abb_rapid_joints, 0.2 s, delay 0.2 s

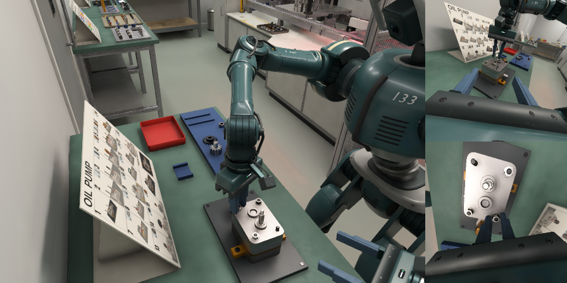R joints 107 7 -109 76 -70 78 128, 496 13 105, 1 1 -100, 90 44 1, 19. L joints 61 92 -86 123 8 32 -119, 395 220 138, 45 -88 -13, -89 -45 -1, 75. Torso joints 369. Base. Camera 725 446 631, -29 -76 -57, -93 37 -2
T_ROB_R: MoveAbsJ [106.7,6.6,-109.2,75.7,-69.5,77.6,128.2], vmax, fine, tool0;
T_ROB_R: g_MoveTo 19.3;
T_ROB_L: MoveAbsJ [61.1,91.9,-86.4,122.7,7.9,31.7,-119.5], vmax, fine, tool0;
T_ROB_L: g_MoveTo 75.0;
Set_torso [369.3];
Set_base [0.0,0.0,0.0];

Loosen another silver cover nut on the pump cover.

T_ROB_R: MoveAbsJ [108.0,6.0,-111.2,75.8,-67.8,76.3,147.0], vmax, fine, tool0;
T_ROB_R: g_MoveTo 6.3;
T_ROB_L: MoveAbsJ [61.1,91.9,-86.4,122.7,8.0,31.7,-119.6], vmax, fine, tool0;
Set_base [0.1,0.0,0.0];
